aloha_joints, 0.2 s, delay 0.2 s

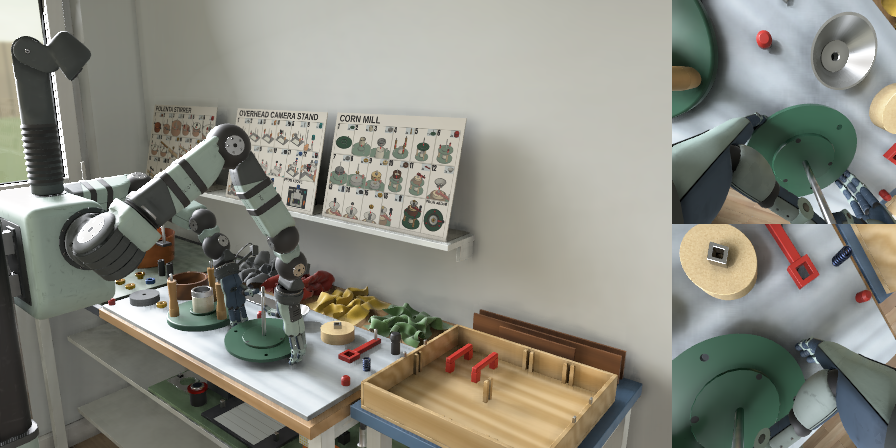R joints 130 8 -18 111 -19 -21 75, 438 -258 66, -4 72 -70, 4 -69 -72, 81, tips 10 -31 88, 18 110 90, 3 111 91, -11 111 88. L joints 93 9 71 90 37 -9 82, 449 -152 89, -5 -95 -31, -2 -31 95, 81, tips 13 23 95, 18 -110 90, 3 -106 94, -10 -110 89. Torso joints 787. Base. Camera -375 -1211 657, 70 66 -25, 68 -73 -1
[1.631, 0.149, 1.235, 1.573, 0.640, -0.157, 1.438, 1.00, 0.013, 0.023, 0.095, 0.018, -0.110, 0.090, 0.003, -0.106, 0.094, -0.010, -0.110, 0.089, 2.266, 0.134, -0.316, 1.933, -0.327, -0.367, 1.316, 1.00, 0.010, -0.031, 0.088, 0.018, 0.110, 0.090, 0.003, 0.111, 0.091, -0.011, 0.111, 0.088, 0.787, 0.000, 0.000, 0.000]

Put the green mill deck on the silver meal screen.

[1.632, 0.144, 1.240, 1.574, 0.636, -0.156, 1.442, 1.00, 0.013, 0.024, 0.095, 0.018, -0.104, 0.094, 0.003, -0.107, 0.094, -0.010, -0.108, 0.090, 2.268, 0.121, -0.310, 1.938, -0.321, -0.363, 1.327, 1.00, 0.015, -0.035, 0.085, 0.018, 0.110, 0.089, 0.003, 0.111, 0.090, -0.011, 0.111, 0.088, 0.787, 0.000, 0.000, 0.000]
